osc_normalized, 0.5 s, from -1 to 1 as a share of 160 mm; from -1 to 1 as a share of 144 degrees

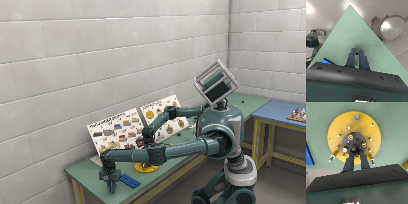R 447 56 36, 0 -1 -100, -19 -98 1, 19. L 591 331 22, 0 0 -100, 100 -1 0, 13. Base. Camera 63 1309 861, 25 -92 -31, -97 -24 -6

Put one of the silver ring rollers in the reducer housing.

[0.001, -0.006, 0.186, 0.000, 0.000, 0.000, 0.67, 0.000, -0.002, 0.086, 0.000, 0.000, 0.000, 0.99, 0.000, 0.000, 0.000]
